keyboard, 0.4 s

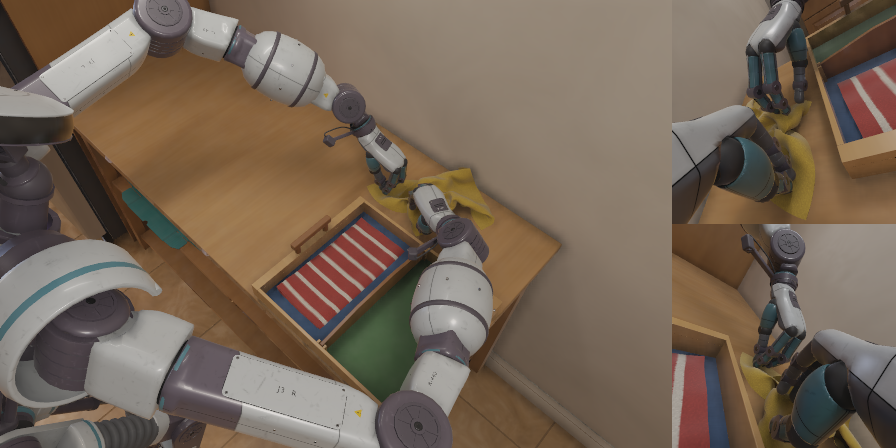R 193 1071 805, -7 91 41, -16 -42 89, 30, tips 21 33 153, 29 83 154, 6 84 155. L 116 1094 918, 3 100 -1, -89 3 45, 0, tips 21 -55 153, 30 -65 155, 6 -60 154. Base. Camera 1114, -1 81 59, 100 1 0

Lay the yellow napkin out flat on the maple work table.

R> f3
